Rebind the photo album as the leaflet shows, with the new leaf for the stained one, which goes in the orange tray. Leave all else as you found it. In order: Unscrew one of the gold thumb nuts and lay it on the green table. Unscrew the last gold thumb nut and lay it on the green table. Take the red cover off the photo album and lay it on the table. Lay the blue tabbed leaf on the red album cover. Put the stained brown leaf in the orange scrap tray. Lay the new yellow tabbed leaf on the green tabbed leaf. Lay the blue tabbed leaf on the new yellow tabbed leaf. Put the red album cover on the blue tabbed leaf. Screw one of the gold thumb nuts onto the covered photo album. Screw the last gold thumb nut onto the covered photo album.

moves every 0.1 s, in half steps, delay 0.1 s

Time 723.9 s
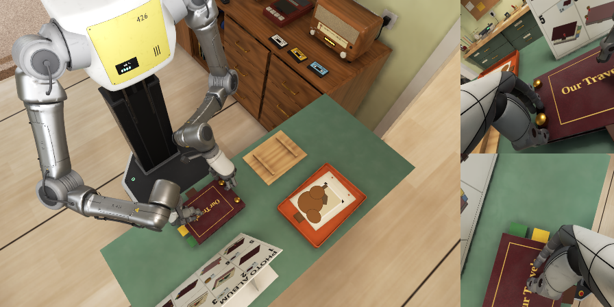C560 R476762335567570523434571476010t516532634i516569636m507547580r489544571e376718343 L499764369498600499413499550037t514476634i525423636m507423635r489456571e496735465

hold
Ri497524501 L500498500501496498500
L502498501t500498500i500502500m500502500
Lt501495500i500506500m500505500
Lm500505500
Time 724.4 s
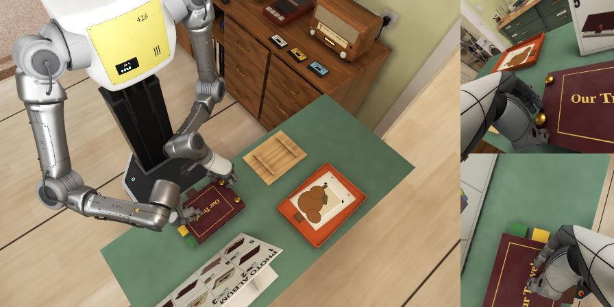C560 R476762335567570523434571476010t516532634i516570635m507547580r489544571e376718343 L498764369500600500403500523036t514475634i525424636m507424635r489456571e487736459

Lt501496500i500506500m500505500
Lt501496500i500506500m500505500
Li500506500m500505500
Lt501497500i500506500m500505500
Lt501497501i500501500m500505500
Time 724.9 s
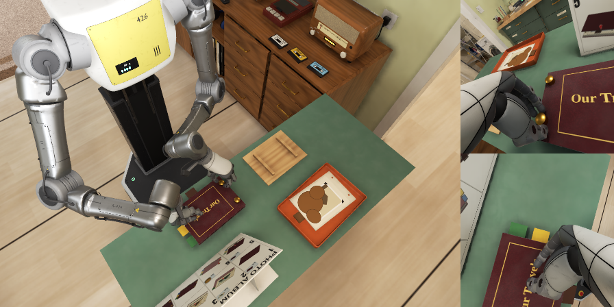C560 R476762335567570523434571476010t516532634i516569635m507547581r489544571e376718343 L498764369500600500403500523020t515469634i526433636m507432636r489456571e487736459

Lt501496500m500506499
Lt500498499i500504499m500502499
Lt500494498i499508498m500503498r500500498
Lt501492498i499508498m500504498r500500497
Lt501491498r500500497
L499500502t501490497m500505498r500500497
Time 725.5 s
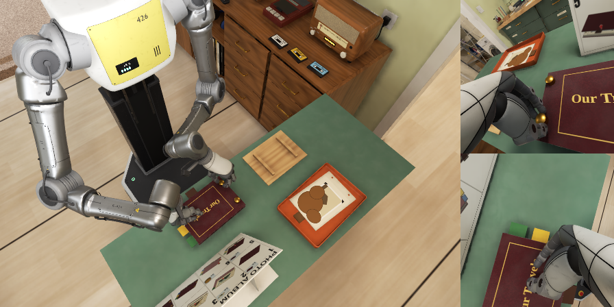C560 R476762335567570523434571476010t516532634i516569635m507547581r489544571e376718343 L498764369500600500403500523015t516467634i526436636m507435635r489456569e487736459

Lt501490497r500500497
Lt501490497i498508498r500500497
L500500500500508500500t500493498i498507498m499504498r500500497
Ri497524502 L500500500500544500500t500493498r500499497e555496530
L500500500500584500500t500493498r500499497
L501500503499602502500t500492498r500499497e623476565
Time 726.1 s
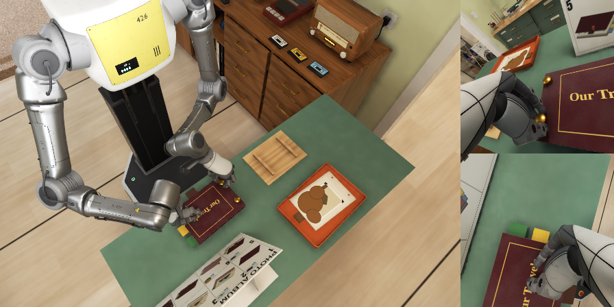C560 R476762335567570523434571476010t516532634i516569635m507547581r489544571e376718343 L498764369500600500407500537015t516466634i526436636m506436635r489456564e492736462

Ri497523502 L501498503499606502500t500490498r500499498
L501498503499606502500t501489497i499508497e638442544
L499500502499606502500t500488496m500504498r500499499
L499500502501606503500t500489496
L501498503499606504500t500489497
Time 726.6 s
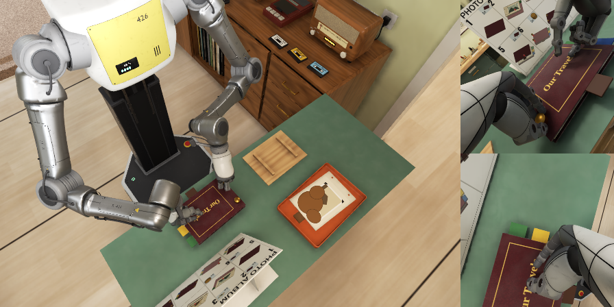C560 R476762335567570523434571476010t516532634i516569636m507547580r489544571e376718343 L498764369502600500479500598014t516466634i526436636m506436635r489454561e526724474

L499498502499606504500t500489497
L499498502502606504500t500489497
L499498502502602504500t500489497
L502498501502600504500t500489497
L503498499503596502500t500489497m501504499e526384377
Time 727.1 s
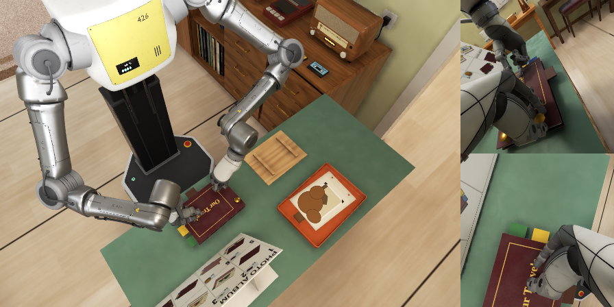C560 R476762335567570523434571476010t516532634i516569636m507547580r489544571e376718343 L498764369501600500571499570014t516466634i526437635m506436634r489454560e557690459

L503498499502594501500t500489497
Ri497524501 L500496500502598501500t499490497
L500496500503604502500t499490497m500505498
L500498500504606501500t499490497m500506498
L499498502503606499500t499490497i498509497e442498407
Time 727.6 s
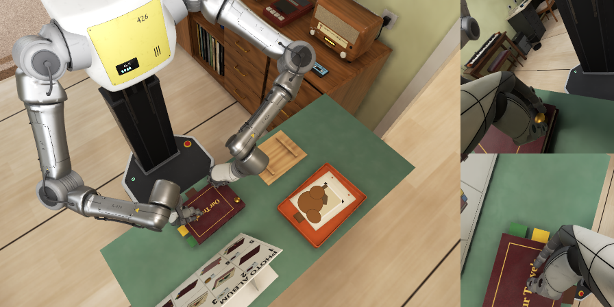C560 R476762335567570523434571476010t516532634i516569635m507547580r489544571e376718343 L498764369500600499599500485014t516465633i526436636m507435635r489454560e556674432

L499498502503574499500t499490497
L500498500503530499500t499489497i498508498
Lt500489497
L499498502501502498500t500489497
Lt500490497i499507497m500505498
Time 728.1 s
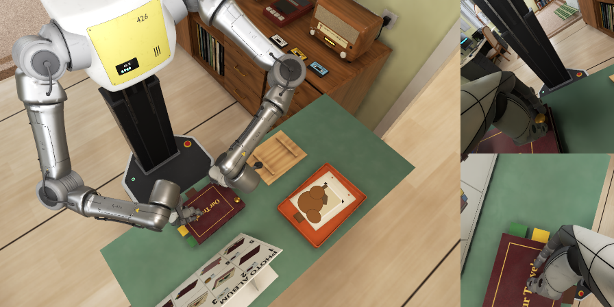C560 R476762335567570523434571476010t516532634i516569635m507547581r489544571e376718343 L498764369499600500577500437014t516466634i526436636m507435635r489454560e548674419

L500498500t500495499i499503499m500502499
Lt500499500i500499500m500499500
Ri497524502 Lt500501500
Li500499500m500499500
Lt500501500m500499500
Lt500502500i500498500m500498500
Lt499505500i499494500m500493500r500501502
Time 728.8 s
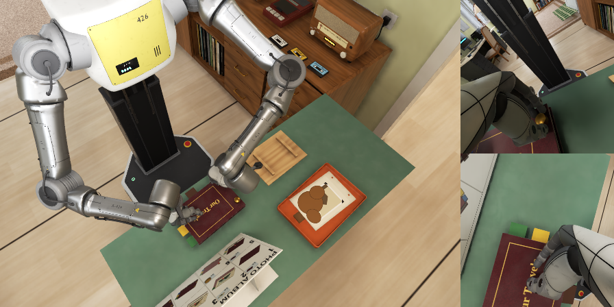C560 R476762335567570523434571476010t516532634i516569636m507547581r489544571e376718343 L498764369500600500577500436018t516468634i526434636m507433635r489454560e548674419

Lt499509500i499488499m500490500r500501505
Lt498511500i500487499m500489500r500501506
Lr500501506
Lt499504500m500496500r500501505
Lt500499500r500501504
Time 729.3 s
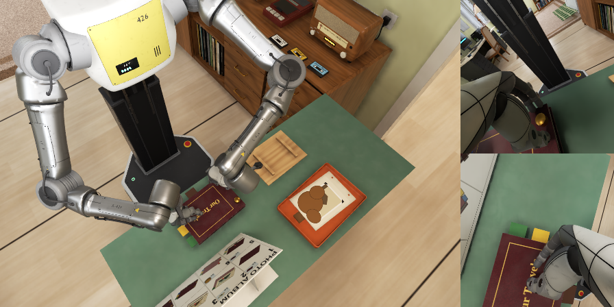C560 R476762335567570523434571476010t516532634i516569636m507547581r489544571e376718343 L498764369500600500577500436044t514480634i526419635m507420635r489456567e548674419

L499492502t500499500r500501503
L499482502
L502466501
L502454501
L499456502
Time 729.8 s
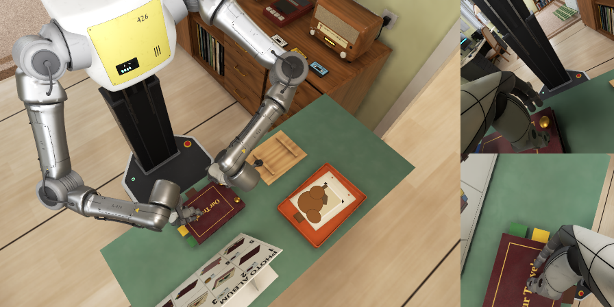C560 R476762335567570523434571476010t516532634i516569636m507547581r489544571e376718343 L498758369500600500577500436044t514479634i526419635m507419635r489457571e549671419

L499468502e507478497
L500480500
hold
hold
hold
hold
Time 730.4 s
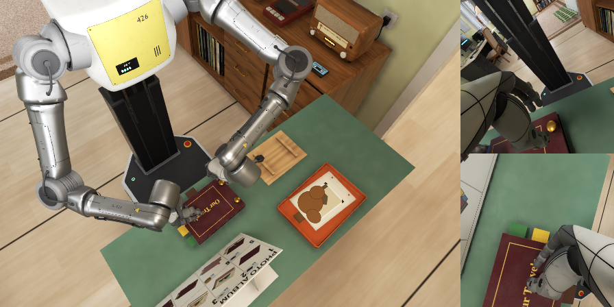C560 R476762335567570523434571476010t516532634i516569636m507547581r489544571e376718343 L498752369500600500577500436044t514479634i526419635m507419635r489457571e551666419

hold
L500502500
hold
hold
L499500502500462500500
L499500502500424500500
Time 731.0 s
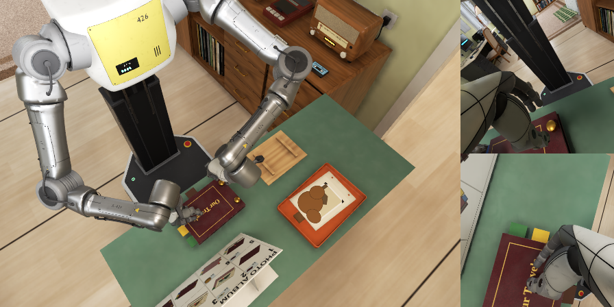C560 R476762335567570523434571476010t516532634i516569636m507547581r489544571e376718343 L498753369500600500579500439044t514479634i526419635m507419635r489457571e551667419

L502500504500412500500e543496571
L503500502499410502500
R499506502 L502498501497410501500
R498498503 L500500500498410499500
R494486501i497523501 L499500502497410501500
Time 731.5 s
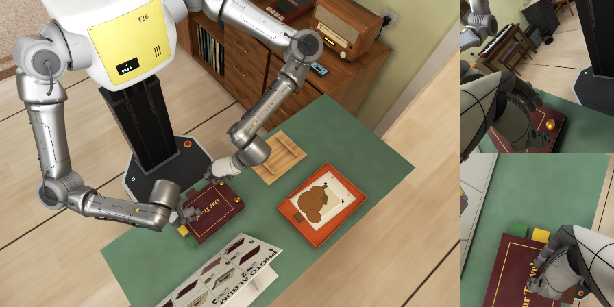C560 R476762335567570523434571476010t516532634i516570636m507547580r489544571e376718343 L499753369501600501600499510044t514479634i526419635m507419635r489457571e561666437

R487472501i497520500 L498496503496416502500
R472460502500504500500 L499494504495444504500
R454454503501508498500i499503499 L506496502492474504500
R432458500501510498500i502484499e442492504 L519496496492484504500
R415462500502510497500i503480499e424492511 L531492494489480505500
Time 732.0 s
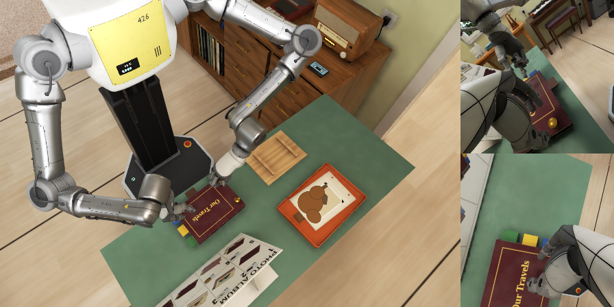C560 R468753335568570521433571479020t516532634i514589636m507547580r489544571e371716341 L500753368499600498575502566044t514479634i526419635m507419635r489457571e564674454

R407462501502512497500i502484499e412488515 L538492494488474506500
R406464503501512496500e410482518 L541492494487470508500
R416468503501510496500i500497500e417480518 L545490495485470507500
R426472502502510497500e430478517 L546492493485470507500
R446478501501508498500i500499500e449482514 L547492491485470507500
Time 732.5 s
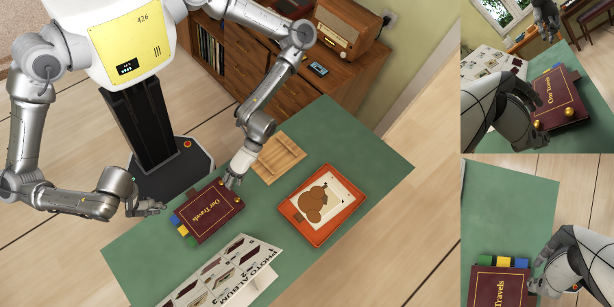C560 R445743335573567514434574487010t516532634i516570636m507547580r489544571e347712345 L511750366494599487556515582044t514479634i526419635m507419635r489457571e564680468

R466486501e470488508 L544492492485470507500
R483494500 L546492493485470507500
L544492492485470507500
L539494493487472505500
L535494495489476505500
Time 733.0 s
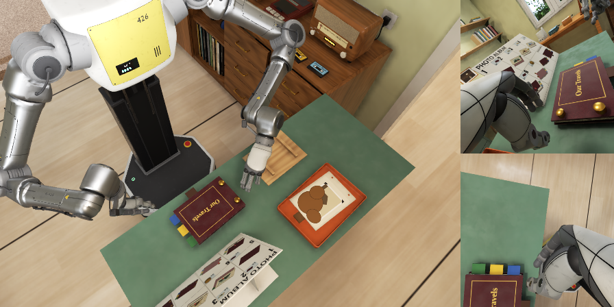C560 R438740334573567512434574489010t516532634i516570636m507547580r489544571e339709347 L524748362492596473530529591044t514479634i526419635m507419635r489457571e558691482

L524494497492482504500
L513496499493488503500
L507500500
L502500501498498499500
hold
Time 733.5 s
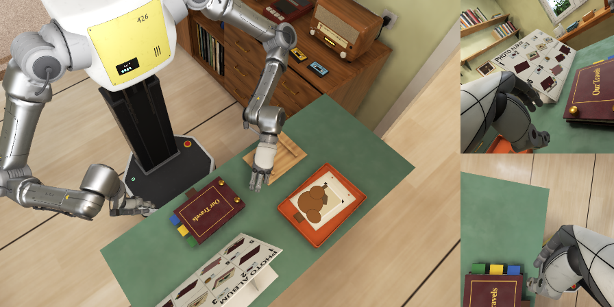C560 R438741334573567512434574489010t516532634i516570636m507547580r489544571e339709347 L529747361493594467518534592044t514479634i526419635m507419635r489457571e553698487

hold
hold
hold
L497498501
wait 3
R513504502 L493498503502496501500
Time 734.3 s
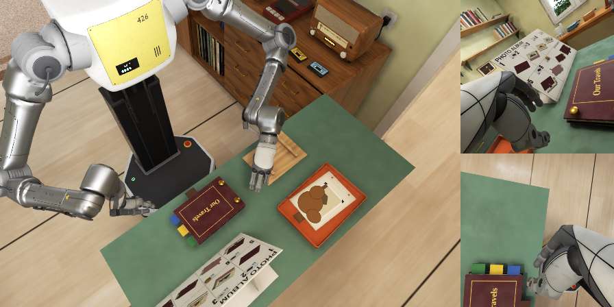C560 R438741334573567512434574489010t516532634i516570636m507547580r489544571e339709347 L529747361493594466518534592044t514479634i526419635m507419635r489457571e552699487

R529512503500496500500 L491500503502490501500
R552520502499492502500 L485502504503480502500
R575530500499488504500 L478504507505472503500
R591536502499486504500 L475506507508468503500
R597538501498486503500e601522484 L474506506508466503500
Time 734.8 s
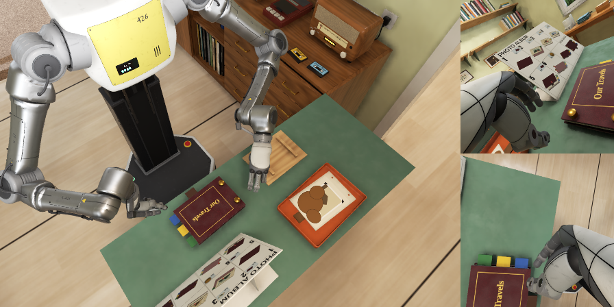C560 R450745334571568516434573485010t516532634i516570636m507547580r489544571e350712344 L526747362496595468504532595044t514479634i526419635m507419635r489457571e544708488

R594540501498486503500e596520491 L471504507507462505500
R585542503498486503500e588512492 L472504510508462503500i500501500
R562540501499490502500e564508498 L470504508509464504500
R538538502499494502500 L471504507509464504500
R516534501 L471504504508462503500
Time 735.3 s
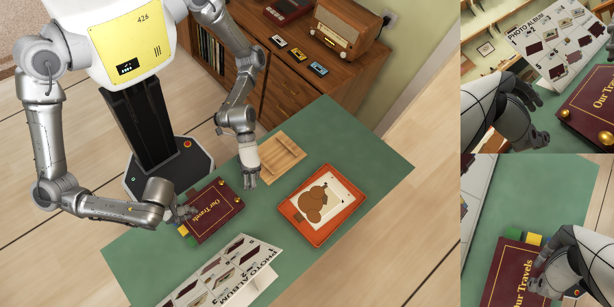C560 R473757335566570525434571476010t516532634i516570636m507547580r489544571e374716341 L519749364501597475471524593044t514479634i526420635m507419635r489457571e525724485

R504524501 L471506507508462503500
R499516502 L471506507509464504500
R499508502 L471506507509464504500
L472504505508464503500t500499500m500501500e439522458
R501504503i499505501 L473506504509464504500e447516457
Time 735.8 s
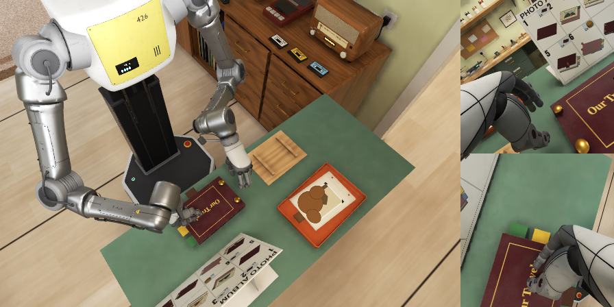C560 R475763335566571525434571475008t516532634i517565634m507547580r489544571e376717342 L512751366503599483439515578044t514479634i526420635m507419635r489457571e505733477

Ri499506501 L472506505509462504500e468506454
Ri499508502 L474504506509462504500e476502454
Ri499509502 L475504505509464504500e461506454
Ri499510502 L474506506509464504500e447506457
Ri498510502 L474506506509464504500e445504457
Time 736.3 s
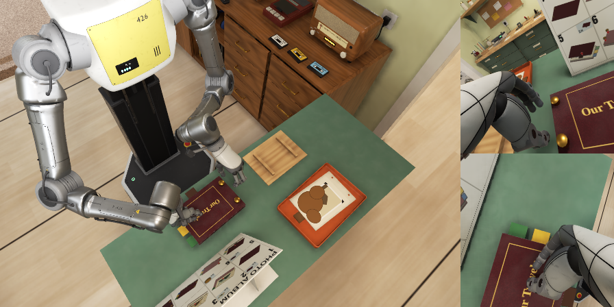C560 R475763335566571525434570475007t516532634i517565634m507547580r489544571e376717342 L505753367503600492416507553042t514478634i526420635m507420635r489457571e494736466

Ri498511502 L474506506509466504500e448500459
Ri498512502 L478510504507470505500e457500468
Ri498513502 L485514504505476503500
L492514504504486501500
Ri498514503 L495512504
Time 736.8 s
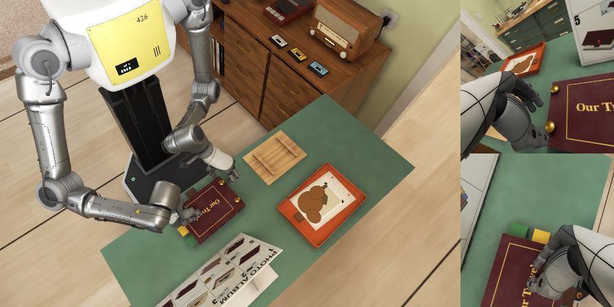C560 R475763335566571525434571475008t516532634i517565634m507547580r489544571e376718342 L499755369500600499403501526042t514478634i526420635m507420635r489457571e481736458

Ri498515503 L498506503502498501500
hold
Ri498516502
Ri497516502
Ri497517502
hold
Ri497518502 L502498501
R499506502 L503500502
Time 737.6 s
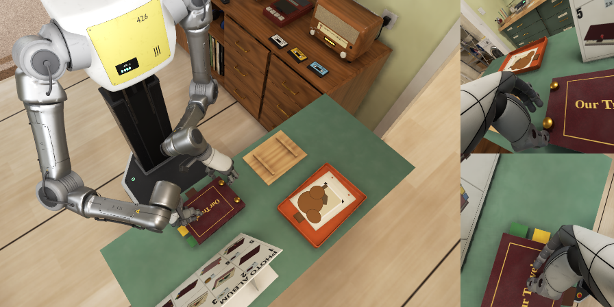C560 R476763335566571525434571475008t516532634i517567635m507547580r489544571e376717342 L498757369500600500403500523042t514478634i526420635m507420635r489457571e480736457

Ri497519502 L503500502
hold
Ri497520502
hold
L500504500
Ri497521502 L500512500
L499520502
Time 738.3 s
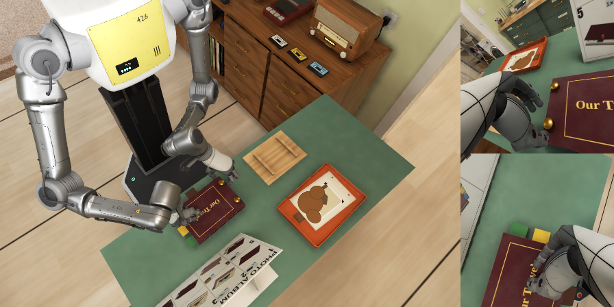C560 R476763335566571525434571475009t516532634i517567635m507547581r489544571e376717342 L498758369500600500403500523042t514478634i526420635m507420635r489457571e480736457

L501526503
Ri497522502 L502526501
L500518500
L499510502
Ri497523502
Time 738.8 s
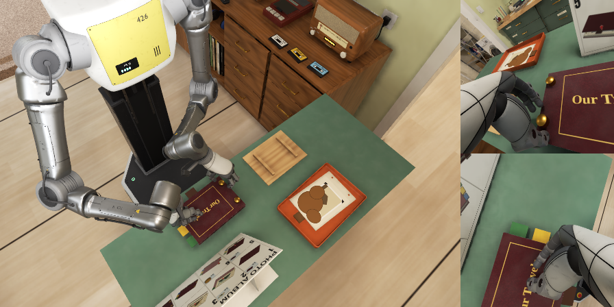C560 R476763335566571525434571475009t516532634i517568635m507547581r489544571e376717342 L498764369500600500403500523042t514478634i526420635m507420635r489457571e480737459

hold
Lt500499500i500501500m500502500
Lt501496500i500504500m500505500
Ri497524502 Li500504500m500505500
Lt501496500i500504500m500505500
Lt501496500i500504500m500505500
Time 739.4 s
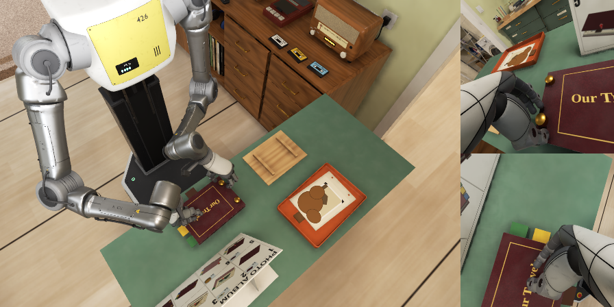C560 R476763335566571525434571475009t516532634i516568635m507547581r489544571e376717342 L498764369500600500403500523035t514475634i526424635m507425635r489457571e480737459

Ri497524502 Li500504500m500505500
Ri497525502 Lt501496500i500504500m500505500
Lt501496500i500504500m500505500
Li500504500m500505500
Lt501496500i500504500m500505500
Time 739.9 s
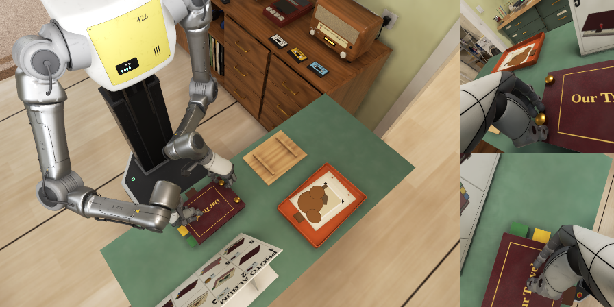C560 R476763335566571525434571475009t516532634i517568635m507547581r489544571e376717342 L498764369500600500403500523022t515469634i526430635m507433636r489457571e480737459

Li500504500m500505500
Lt500499500i500505500m500501499
Lt500501500i500505500m500500499
Lt500499500i499500500m500502499
Ri497525502 Lt501493499i499501499m500505499r500500499
Lt501489497i499504498m499507498r500500497
Ri496526502 Lt501489497i499505498
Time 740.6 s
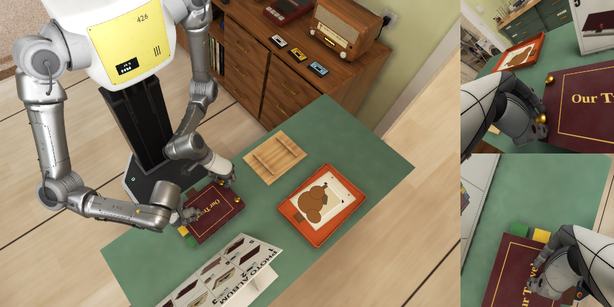C560 R476763335566571525434571475009t516532634i516568635m507547581r489544571e376717342 L498764369500600500403500523017t516468634i525435635m507436636r489457571e480737459

L500498500500508500500t501490497i499506498m500507497r500500497
L502498501500546500500t500490497r500500497e554500535
L500498500498586499500t500489497r500500497e610494563
L502498501499606502500t500488497r500500497e643478567
L502498501501610503500t500487497m499507497r500499497
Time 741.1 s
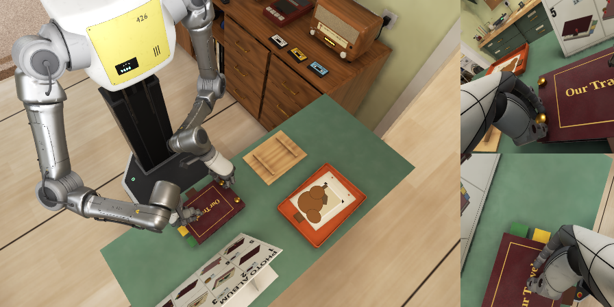C560 R476762335566570525434571475009t516532634i516568636m507547580r489544571e376717342 L498764369501600500416501554015t516467634i525435635m507437635r489457566e491736467

Ri497527500 L499498502499610502500t501486496i499506498m499508497r500499497e652444544
L499498502498610503500t500486496i499507498r500499497
L499498502499610504500t500486496r500499498
L499498502501610503500t500487496
L499498502501610503500t500487496r500498499
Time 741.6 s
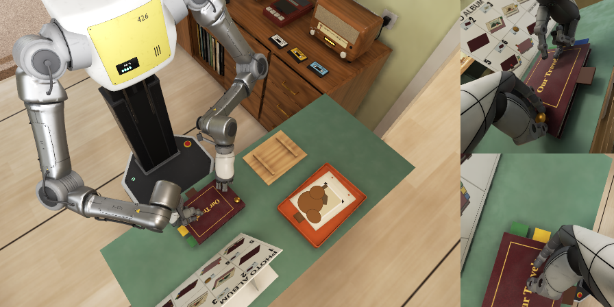C560 R476762335566571525434571475010t516532634i516570635m507547581r489544571e376717342 L498764369501600500505500600014t516466634i526435635m506437636r489455561e532720475

L499498502502610504500t500487496m500508496
Ri496526502 L501498503502608504500t500487496
L503498502502608504500t500488496e552374378
L503498502503608502500t499488496
L501498503503610502500t499489497i498509497
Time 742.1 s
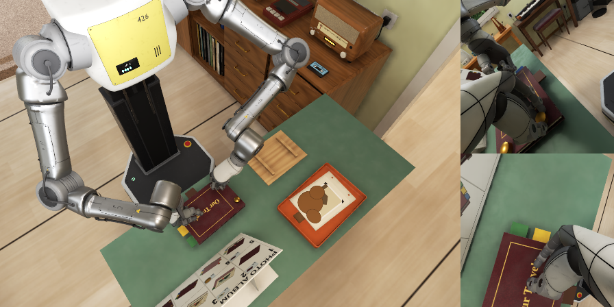C560 R476762335566571525434571475010t516532634i516569635m507547580r489544571e376717342 L498765369501600499588499547013t516465633i526434635m507437636r489453560e559685452

L501498503503610502500t499490497
L501496503503610499500t499489497m500510496
L502498504503612499500t499489497
L502498504503610499500t499489497e442486404
L503498502502608497500t499488497m499509496
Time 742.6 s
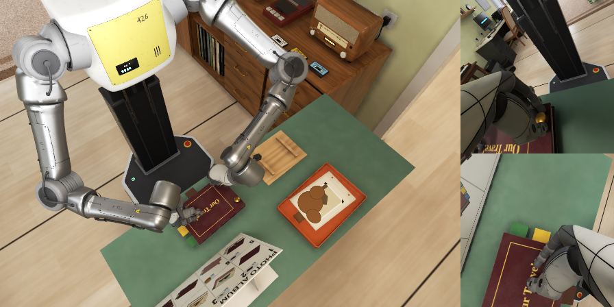C560 R476762335566570525434571475010t516532634i516569635m507547580r489544571e376717342 L498765369499600499585500447014t516465634i526435635m507437636r489453560e550678425

L503498502502610497500t499487496i499507498e440478418
L503498502502610497500t499487496e444470425
Ri497527501 L503498502501600496500t499486496
L502498501499562497500t499486496
L502498501t499486496
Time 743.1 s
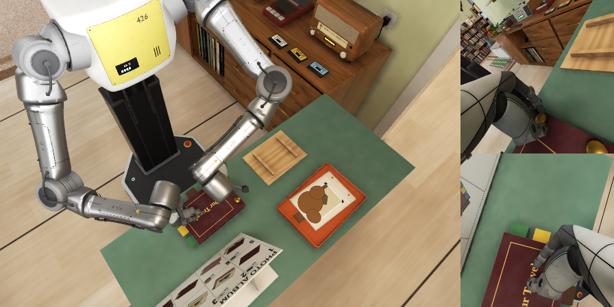C560 R476762335567570525434571475010t516532634i516569635m507547580r489544571e376717342 L498764369499600500500500400014t516466634i526436635m506438635r489453560e537672406

L502498501501502498500t498486496
Lt498486496
Ri496527501 L502498501t498486496
Lt499490497i499504499m500505497
Lt499496499i500501499m500502499
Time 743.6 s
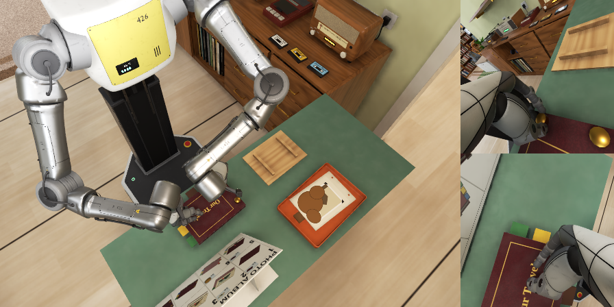C560 R476762335566570525434571475010t516532634i516569635m507547580r489544571e376717342 L498764369500600500490500401015t516467634i526435635m506438635r489453560e535672404

Lt500501500i500499500m500499500
hold
Ri496528501 Lt500501500i500499500m500499500
Li500499500
Lt500502500i500497500m500498500
Lt499506499i500493500m500491499r500501503
Lt499508500i500491500m501485499r500501506
Lt499505500m501489500r500501506
Lm501496500r500501506
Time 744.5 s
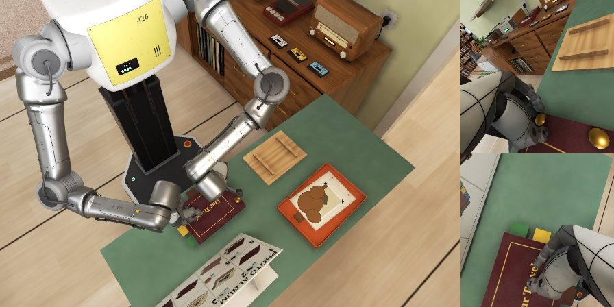C560 R476762335566570525434571475010t516532634i516569635m507547580r489544571e376717342 L499764369500600500490500400031t515474634i526427635m506427635r489454563e535672404

Li499498500r500502505
L499500502500492500500t500499500m500501500
L499500502500454500500r500501502
L500500500499414502500e533512537
L502498501499394502500
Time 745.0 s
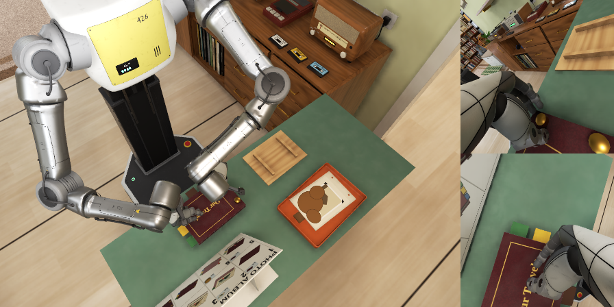C560 R476762335566570525434571475010t516532634i516569635m507547580r489544571e376717342 L498764369501600500505500400036t514475634i525423635m507423635r489457571e537673406

L502498501500390500500
L502498501499390502500e557510573
Ri497528501 L501498503499390502500
L501498503499390502500
L502498501498390503500e551506596
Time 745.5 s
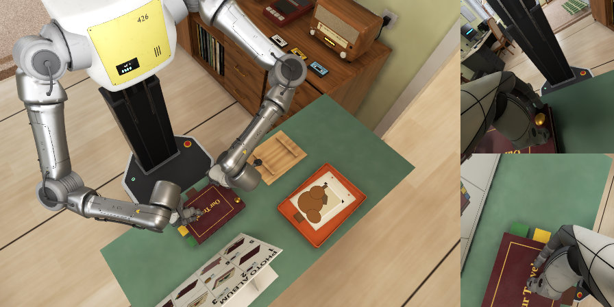C560 R476762335566570525434571475010t516532634i516569635m507547580r489544571e376717342 L498764369501600501588499452036t514475634i525423635m507423635r490457571e551676424

L502500501496390502500
L502500501497390501500e532524602
L496498502496394502500e511558612
L493498503496398502500
Ri496527501 L493498503496398502500e450626616
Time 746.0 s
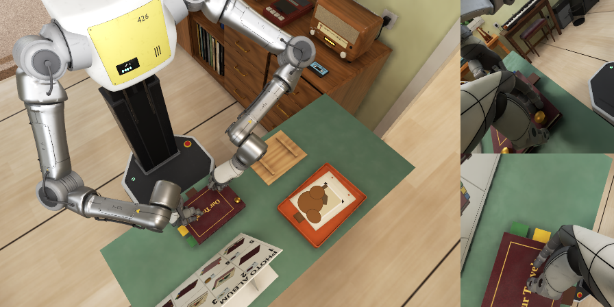C560 R476762335566571525434571475010t516532634i516570635m507547580r489544571e376717342 L499765369501600502586498551036t514475634i525423635m507423635r490457571e560682450

L496500499496394499500
L498498499497390498500
L500498500497388498500
L500500500498388496500
L498500499498388496500
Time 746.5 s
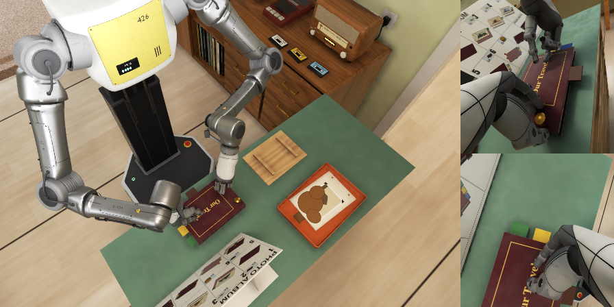C560 R476762335566571525434571475010t516532634i516570635m507547581r489544571e376718342 L499764369498600501504499600036t514475634i525423635m507423635r490457571e537716474

Ri496526501 L498500499499390494500
L497500501501390496500e357554450
L496498499501390496500
L497498501501392496500e373520423
L496500502502426497500t500497500i500502500m500502500
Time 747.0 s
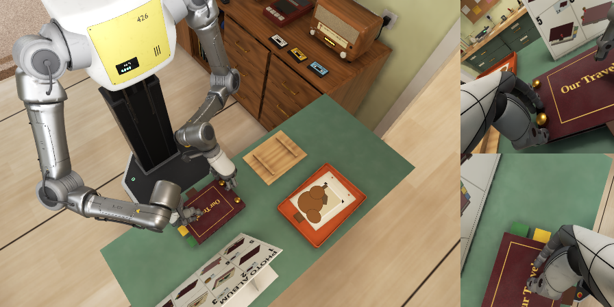C560 R476762335566570525434571475010t516532634i516570635m507547581r489544571e376717342 L499764369498600499416499554036t514475634i525423635m507423635r490457571e497735466

Ri496526502 Lt501495500i500504500m500505500
Ri496526502 L500498500502494497500
Lt501496500i500504500m500505500
Lt501496500i500504500m500505500
Li500504500m500505500
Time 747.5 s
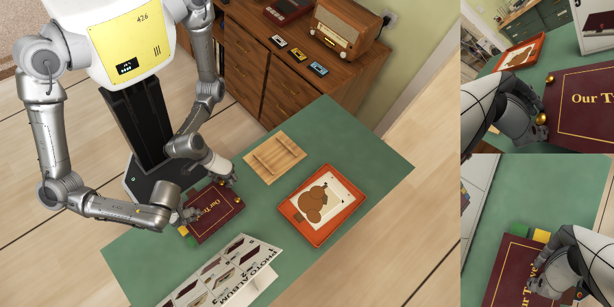C560 R476762335566570525434571475009t516532634i516569636m507547580r489544571e376717342 L499764369500600500403500523026t515470634i525427635m507428635r490457571e487736459

Lt501497500i500504500m500505500
Lt501496500i500504500m500505500
Lt500501500i500504500m500505500
Li500504500m500500499
Lt500496499i500501500m500502499
Ri497527500 Lt501490498i500502499m500504498r500500498
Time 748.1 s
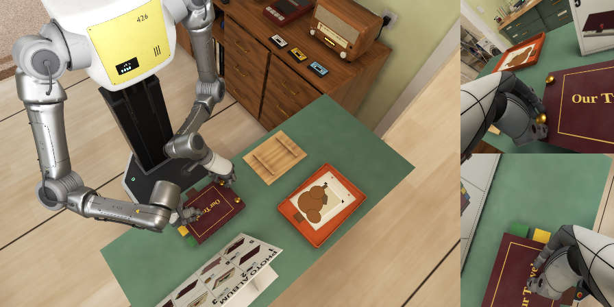C560 R476762335566570525434571475009t516532634i516569636m507547580r489544571e376717342 L499764369500600500403500523018t515468634i525434636m507435635r490457571e487736459

Lt501489497i499503498m500505498r500500497
Lt501491498r500500497
L500500500500518500500t501491498i499504499r500500497
L502500501500560500500t500491498r500500497e567494544
L502498501499594502500t501490497r500500497
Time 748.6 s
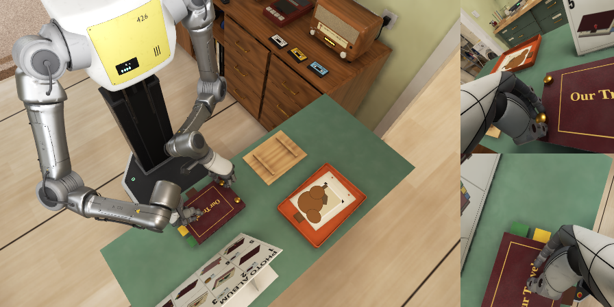C560 R476762335566570525434571475010t516532634i516570635m507547581r489544571e376717342 L499764369500600500404500528015t516466634i525434635m507436635r490457568e488736460

Ri496526502 L502498501499608502500t501489497i500505499m500505498r500500497e633470565
L500500500499610502500t501488496m500506498r500499497
L500500500499610502500t501487497i499506498r500499497e646432538
L499498502501610503500t501487497
L497498501501612503500t501487497r500499498
